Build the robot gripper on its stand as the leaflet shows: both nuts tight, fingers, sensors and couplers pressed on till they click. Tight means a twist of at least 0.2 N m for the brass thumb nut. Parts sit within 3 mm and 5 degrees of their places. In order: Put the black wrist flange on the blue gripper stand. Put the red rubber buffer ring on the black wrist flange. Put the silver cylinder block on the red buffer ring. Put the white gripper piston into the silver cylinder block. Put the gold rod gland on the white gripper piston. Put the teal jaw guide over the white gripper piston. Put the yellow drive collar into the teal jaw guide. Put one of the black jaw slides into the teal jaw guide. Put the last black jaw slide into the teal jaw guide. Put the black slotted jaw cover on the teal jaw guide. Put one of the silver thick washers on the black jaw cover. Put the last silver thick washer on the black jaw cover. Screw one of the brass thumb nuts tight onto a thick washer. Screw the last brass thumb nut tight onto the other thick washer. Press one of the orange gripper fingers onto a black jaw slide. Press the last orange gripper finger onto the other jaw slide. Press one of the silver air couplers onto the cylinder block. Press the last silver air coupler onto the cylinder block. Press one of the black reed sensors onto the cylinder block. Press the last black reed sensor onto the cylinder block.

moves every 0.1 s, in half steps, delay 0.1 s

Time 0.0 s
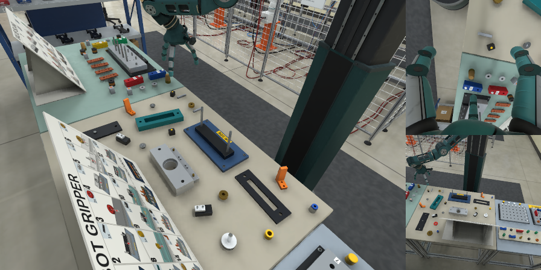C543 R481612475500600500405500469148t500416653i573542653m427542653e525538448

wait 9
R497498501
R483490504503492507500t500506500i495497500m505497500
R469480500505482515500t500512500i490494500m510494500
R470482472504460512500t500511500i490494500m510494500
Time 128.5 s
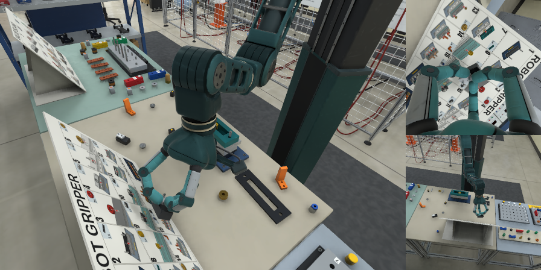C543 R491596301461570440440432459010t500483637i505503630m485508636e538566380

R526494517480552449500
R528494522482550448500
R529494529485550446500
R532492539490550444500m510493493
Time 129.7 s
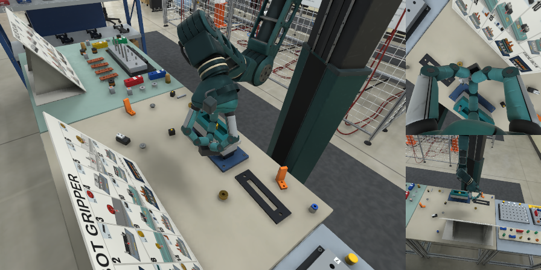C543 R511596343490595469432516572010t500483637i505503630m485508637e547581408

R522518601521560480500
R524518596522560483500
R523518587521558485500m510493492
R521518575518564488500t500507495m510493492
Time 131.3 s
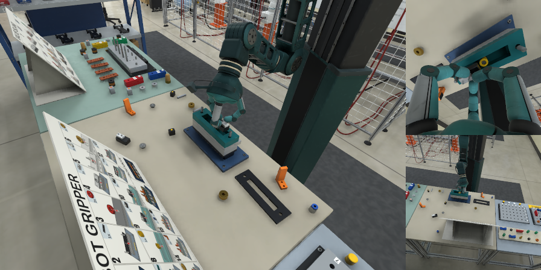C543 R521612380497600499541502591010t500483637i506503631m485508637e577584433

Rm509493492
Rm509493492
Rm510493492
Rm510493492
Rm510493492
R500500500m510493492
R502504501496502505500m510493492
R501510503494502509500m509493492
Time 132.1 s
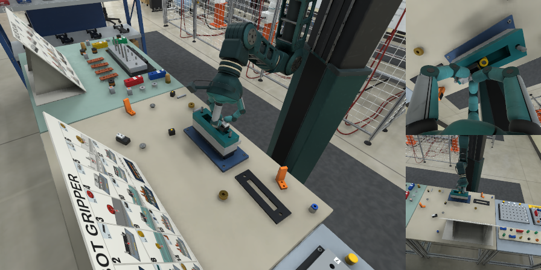C543 R521613380496600498541504591010t500483637i506503631m485508637e579584434

R501510503494502509500m509493492
R503506503495502507500m509492492
R502506501m510492492
R500506500499500502500m510492492
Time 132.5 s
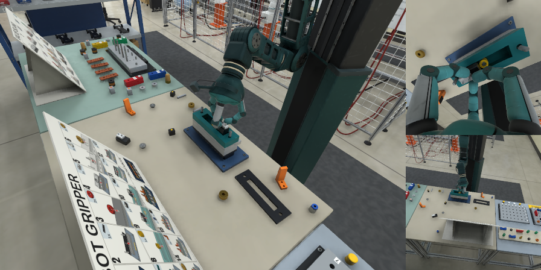C543 R522615381491599495542508590010t500483637i506503631m486508636e583583437

R500504500m510492492
R502502501m509492492
R504502501m509492492
R505502504m509492492
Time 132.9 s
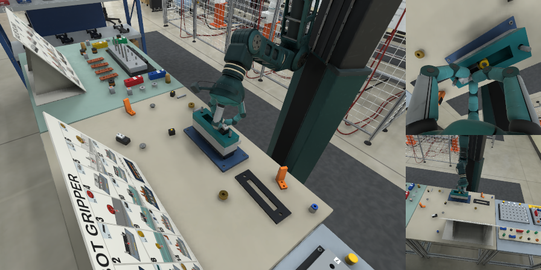C543 R522615381491599495542509590010t500483637i506503631m485508636e584583438

R502502501501500496500m509492492
R500502500505500493500t500508495m510492492
R499504497506500491500m510492492
R497504497506500491500i499500500m510492492
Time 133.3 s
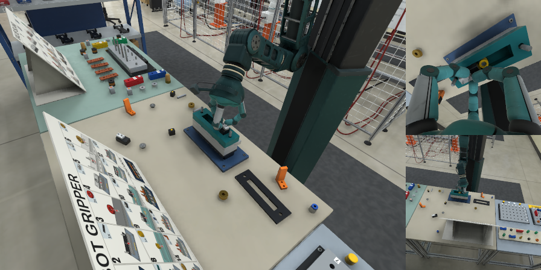C543 R522616381495600497542505591010t500483637i506503631m486508636e581583436

Rm510492492
R498500499501500498500m510492492
Rm510492492
Ri501500500m509492492
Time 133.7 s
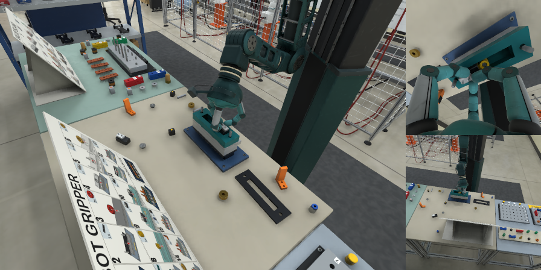C543 R522616381497600499542502591010t500483637i505503631m486508636e580584434

Rt500507495m509492492
Rm509492493
R500500500m509492493
R500506500t500508495m509492493
R498514499501500498500m509492492
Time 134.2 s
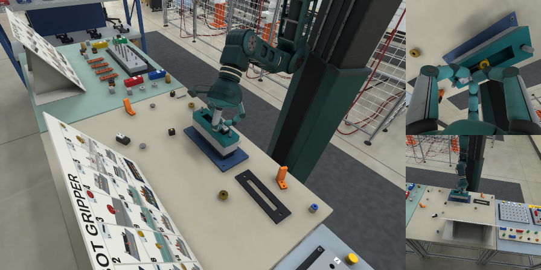C543 R522617381497600499542502591010t500483637i506503631m486508636e580584434

R498514499m510492492
R498508499m510492492
R500504500m510492492
Rm509492492
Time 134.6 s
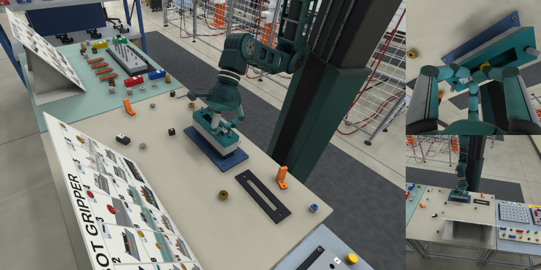C543 R521619381498600499542502591010t500483637i506503631m485508636e580584434

Rm509492492
Rm509492492
Rm509492492
Rm509492492
Rt500506497m507494495
R500500500502498501500t500502499m503498498
Rt500499500m499500500
R500500500500500500500t500498500i501501500m499501500
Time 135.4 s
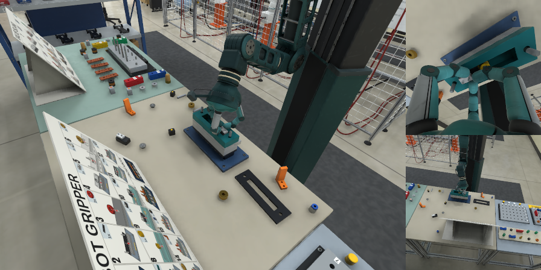C543 R521619380498600500541501591010t500483637i506503631m485508637e580584434

R500500500500502500500t500497500i502501500m498501500
Rt500497500i503502500m497502500
R500498500t500495500i508504502m495503500
R500496500i510506504
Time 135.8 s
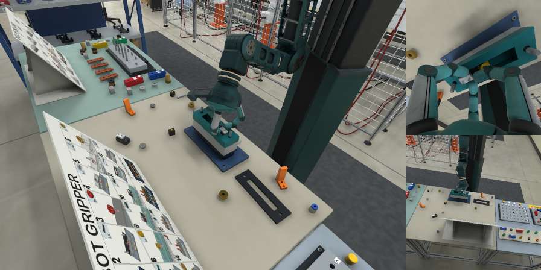C543 R521619380498600500542501591018t500479637i509505631m482510637e580584435

R500492500t500497499i509505504
R500486500t500499499i507504503
R496482500i504502502
R478478502498508499500
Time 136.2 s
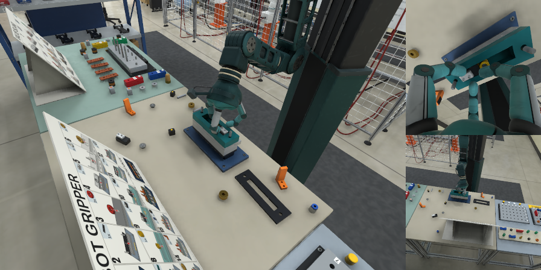C543 R521616381498600500542501591029t500476636i519511635m480512637e579584434

R455478504498516499500
R431492505501522498500
R411510507501528498500
R397520508501530498500
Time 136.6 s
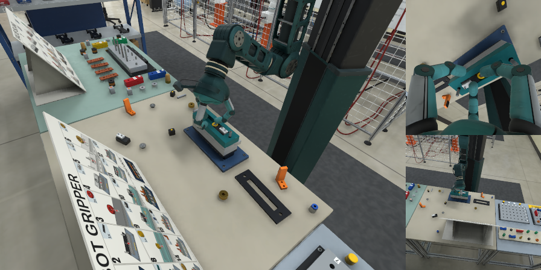C543 R507615382499600500556501583030t500476636i519511636m479512637e570585426

R391524508500530500500
R390524510501526503500
R389522509501524503500
R389522509500522500500
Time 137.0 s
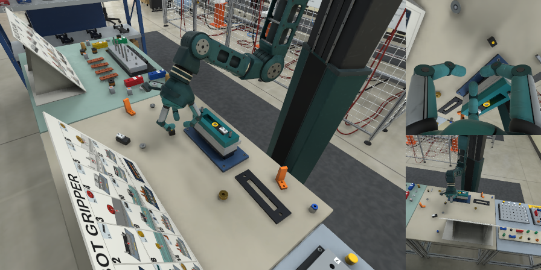C543 R483620384500600500572500569030t500476636i519511636m479512637e554584419

R389524509500522500500
R387524508501520503500
R389524507501518503500
R396522507499516502500
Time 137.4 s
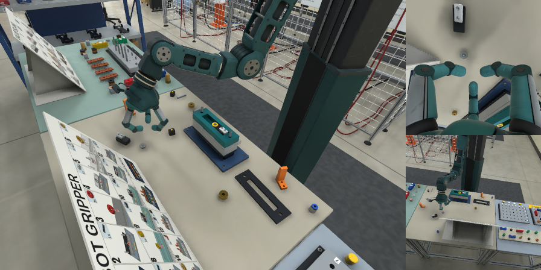C543 R458625385501600501582499557030t500476636i519511636m479512637e535578415

R406522508499512502500
R434524504501508503500
R462524502501506503500
R483518500
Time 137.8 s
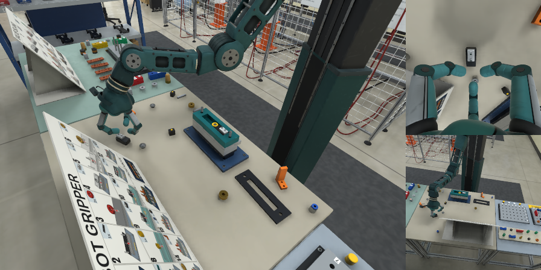C543 R443630387501600501586499551030t500476636i519511636m479512637e522571413

R494510500
hold
R498500499
hold
hold
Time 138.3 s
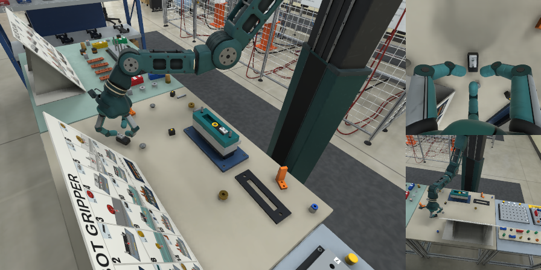C543 R442631387500600501586500551030t500476636i519511636m479512637e521570413

hold
R503516499500498500500
R503532499498496499500
R500534500
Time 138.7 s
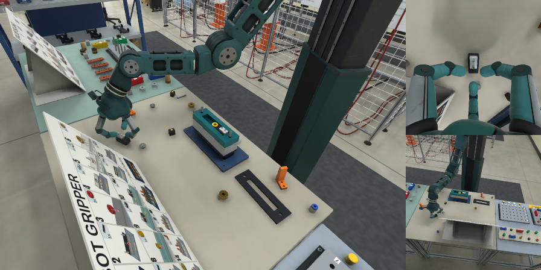C543 R443635386500600500585500552030t500476636i519511636m479512637e521570413

R500526500
R500514500
hold
R500500500
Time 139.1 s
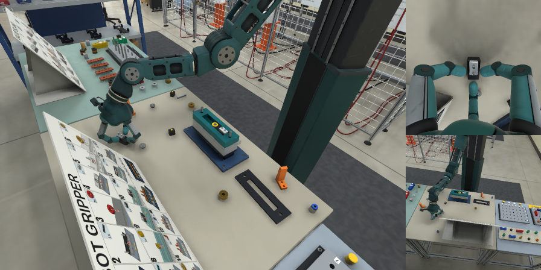C543 R442638386500600500585500552030t500476636i519511636m479512637e520570413

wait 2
Rt500506501i496498501m505497500
hold
Rt500505500i496498500
Rt500504500i495497500m505497500
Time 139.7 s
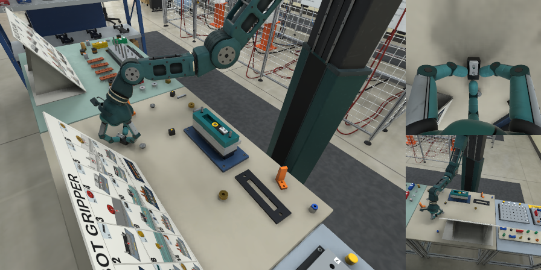C543 R442638386500600500585500552021t500481637i517510637m483510637e520570413

Rt500504500
Rt500501500i499499500m501499500
Rt500501497i496498496m503498497
R500500500500502500500t500504495i492495493m506496494
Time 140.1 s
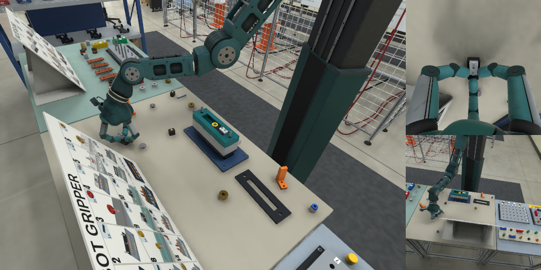C543 R442638386500600500585500552016t500483637i515509637m487508637e520570413

Rt500507495i490494492m509495493
R500498500500498500500
R500492500t500508495i489494493
R500482500m502499500
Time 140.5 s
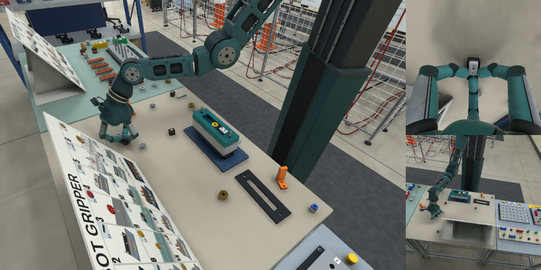C543 R442638386501600500585500553010t500483636i514508636m495503630e520570413

R500470500
R500462500
R500474500
hold
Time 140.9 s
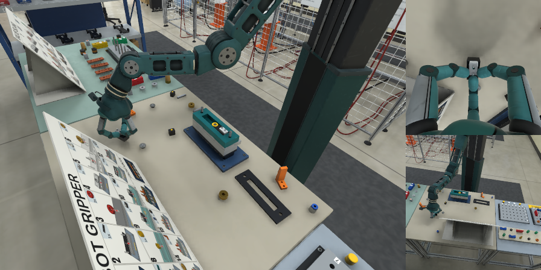C543 R442632386500600500585500553009t500483636i514508637m496502630e521570413

Rt500507496i490494493m499501501
Ri491494493
R500498500500498500500m498501501
R502496501500486500500i491495494
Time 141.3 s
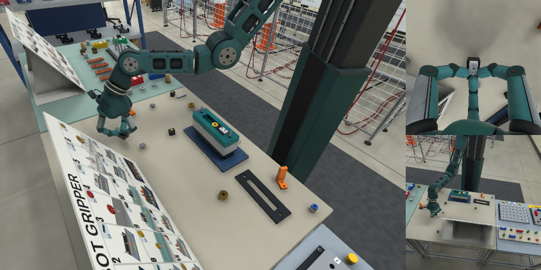C543 R442632386500600500585500553009t500483637i514508637m495503631e521570413

R504494500500468500500
R509490499500448500500
R513488501500434500500i491494493
R513486501500426500500
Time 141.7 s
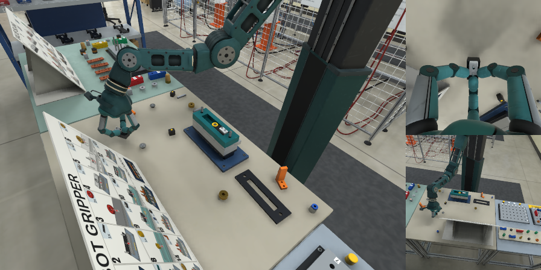C543 R444630386500600500566500575010t500483637i514508637m494503631e519570414

R513486501498422499500
R513484499498422499500
R513484499500422500500
R513486501500422500500
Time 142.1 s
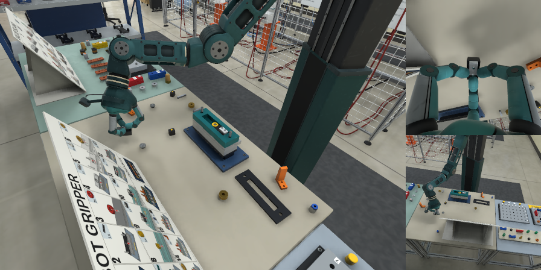C543 R447627386500600500513500599010t500483637i514508637m494503631e514565415

R511486500500422500500
R508486497499422502500
R500486496500424506500
R486488492501424513500
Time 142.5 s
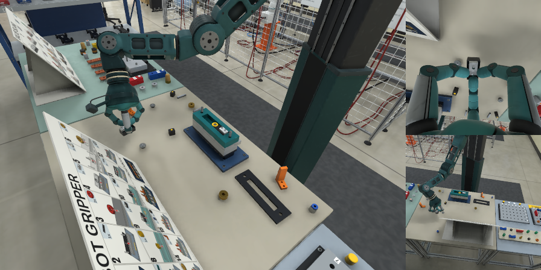C543 R449624386498600499455500589010t500483637i514508637m494503631e506558414

R473490487503426519500
R468490483505426524500
R468492483507428526500
R470492484508428527500
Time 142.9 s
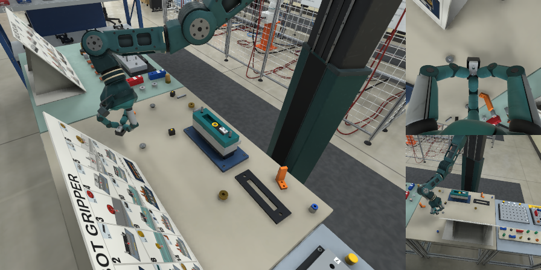C543 R443622383483599497415487551010t500483637i514508637m494503631e500550408

R472490484509426525500
R478490485513426522500i491493493m501500500
R484490487515428521500
R489488489516426519500
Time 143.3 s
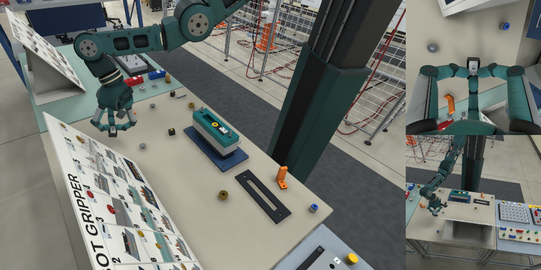C543 R437620380469595491405468497010t500483637i514508637m494503631e501549403

R497488492517426516500
R502488494521426513500
R507486499523426512500t500506496i491494493m499500500
R511484500525428508500
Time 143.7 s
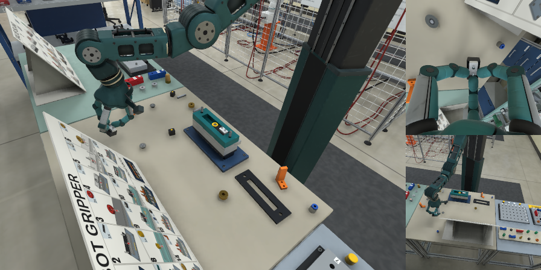C543 R436617378465592485427463443009t500483637i514508637m495503631e506553400

R514482503527428507500i492494493
R517480505529428503500i492494493
R523480507530428501500t500507496i491493493
R530478510530428499500i491493492m501500499
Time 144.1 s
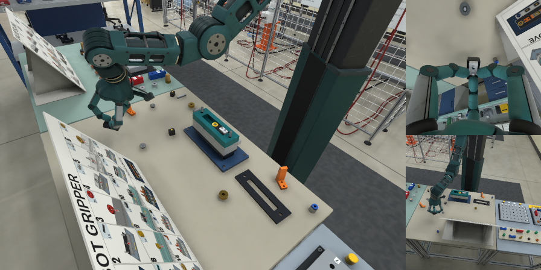C543 R440613379470594486470477407010t500483637i514508637m494503631e512560399

R540478514532430496500i491493492
R552478515530430490500i491493492
R563480515528428485500i491493493
R572484514523428481500i491493492
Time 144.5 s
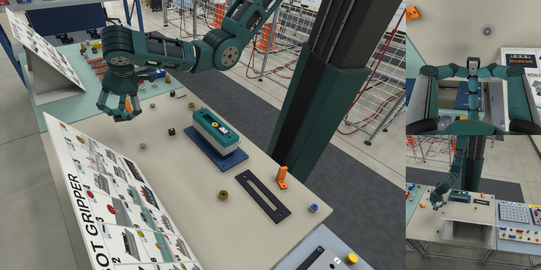C543 R450608382481598494523498403010t500483637i514508637m495503631e523568400

R576486514517428479500i491493492
R570488513513426479500i491493492
R556490510507424483500i491493492
R539490505504422489500i491493492
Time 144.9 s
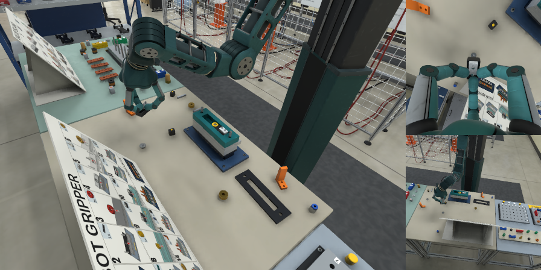C543 R465605385497600499572502430009t500483637i514508637m495503631e533575405

R527488502502422494500i491493493
R519486501501422498500i491493493
R514486502500424500500i491493493
R513488501498434499500i491493493
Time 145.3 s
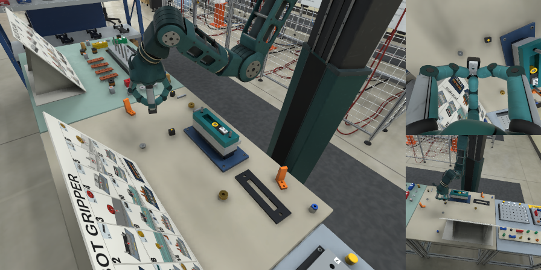C543 R471602386500600501598500482009t500483637i514508637m495503631e539579410

R508490501498446499500i491493493
R504494500500470500500i491493493
R502498501500490500500i491493493
Ri491493493
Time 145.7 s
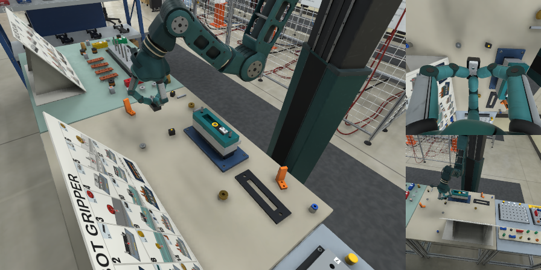C543 R473600386500600500599500515009t500483637i514508637m495503631e540579412

Ri491493493
Ri492493493 B499500500
R500500500i492493493 B492500500
Ri492492493 B478500500
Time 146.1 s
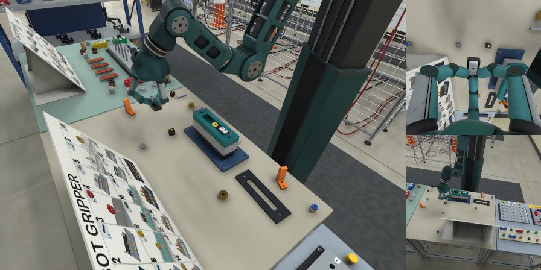C543 R473601386500600500599500515010t500483637i514508637m495503631e541579412

Ri492492493 B463500500
Ri492492493 B452500500
Ri492492493 B446500500
Ri492492493 B444500500
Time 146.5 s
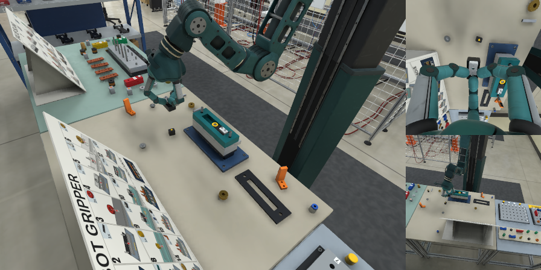C543 R490601388501600500599499515009t500483637i514508637m495503631e560579415

Ri492492493 B448500500
Ri492492493 B456500500
Ri492492493 B468500501
Ri492492493 B483500500
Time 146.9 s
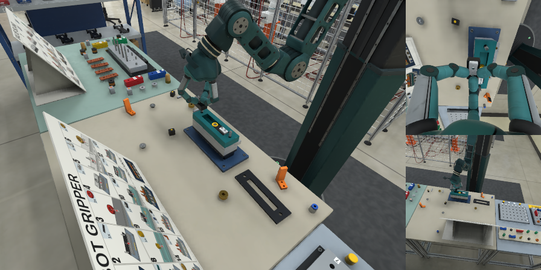C543 R511601389500600501599500515009t500483637i514508637m495503631e580580419

Ri492492493
Ri492492493
Ri492492493
Ri492492493
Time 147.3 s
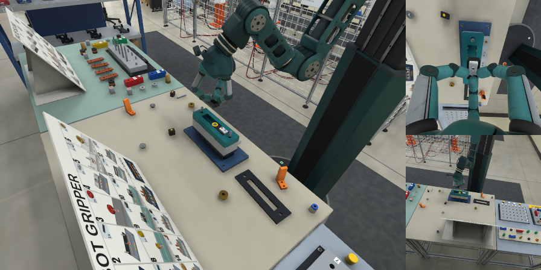C543 R514601391500600500599500515009t500483637i514508637m495503631e581580420

Ri492492493
Ri492492493
Ri492492493
Ri492492493
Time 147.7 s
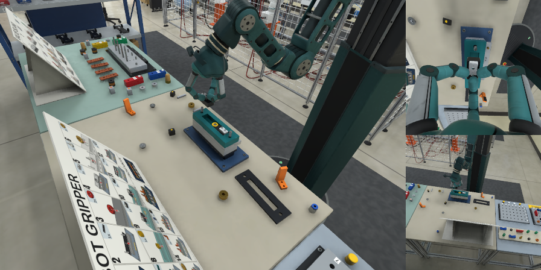C543 R512601393501600499599499515009t500483637i514508637m495503631e582580418

Ri492492493
Ri492492493
R504514506i492492493
R503540510i492492493
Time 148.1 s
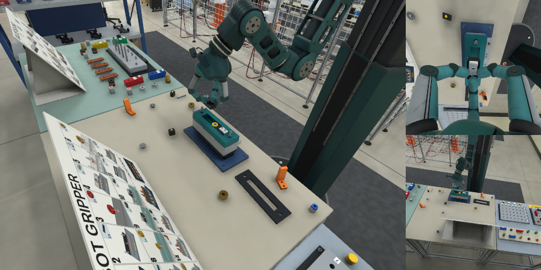C543 R514601390500600501599500515009t500483637i514508637m495503631e583580419

R501552509i492492493
R500546506i492492493
R498532506i492492493
R500520506i492492493
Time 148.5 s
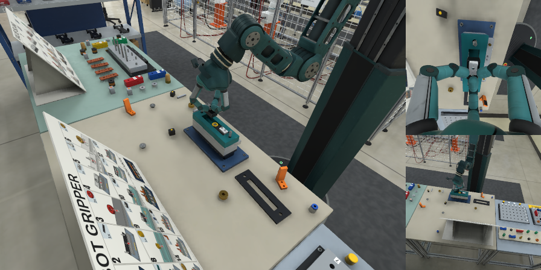C543 R515610390500600500599499515009t500483637i514508637m495503631e587582421

Ri492492493
R502502505i492492493
Ri492491493
Ri492491493
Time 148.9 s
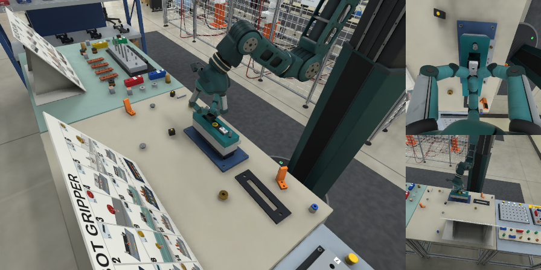C543 R514612391500600500599500515009t500483637i514508637m495503631e587582421

Ri492491493
Ri492491493
Ri493491493
Ri493491493
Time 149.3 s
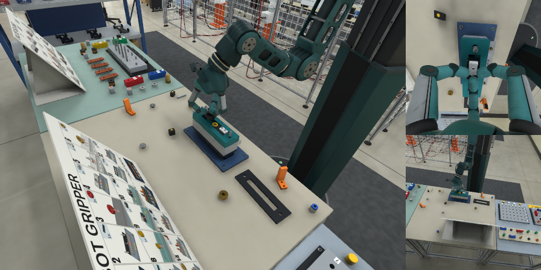C543 R514612391501600500599499515009t500483637i514508637m495503631e588582421

Ri493491493
Ri493491493
Ri493491493
Ri493491493
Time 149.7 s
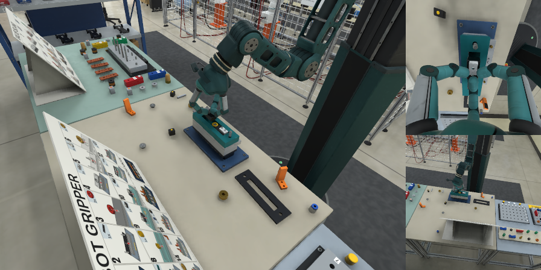C543 R515612390500600500599500515009t500483637i514508637m495503631e588582421

Ri493491493
R501502509i493491493
R501502509i493491493
Ri493491493
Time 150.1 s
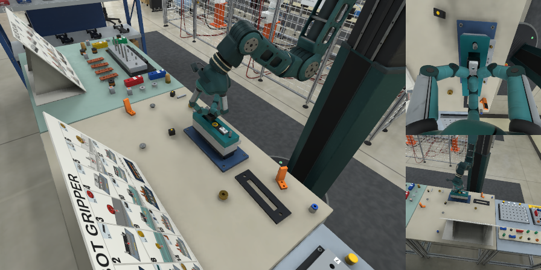C543 R514612391500600500599500515009t500483637i514508637m495503631e588582421

Ri493491493
Ri493491493
Ri493491493
R504502501497500503500i493491493
